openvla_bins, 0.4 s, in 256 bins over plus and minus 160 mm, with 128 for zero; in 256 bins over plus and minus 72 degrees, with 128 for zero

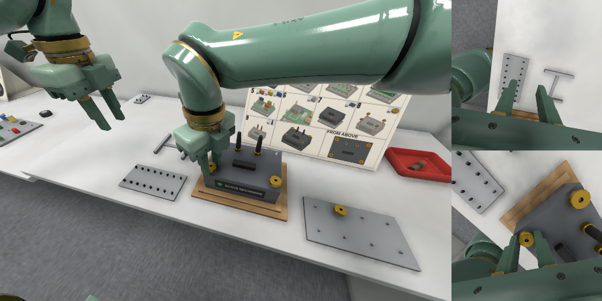R -34 34 350, 1 71 70, 68 -52 52, 24. L -261 -70 344, 0 71 70, 27 -68 69, 32. Base. Camera 1184, 0 -71 -70

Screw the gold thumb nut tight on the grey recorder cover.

128 128 128 128 128 128 91 128 128 128 128 128 128 75 128 128 128
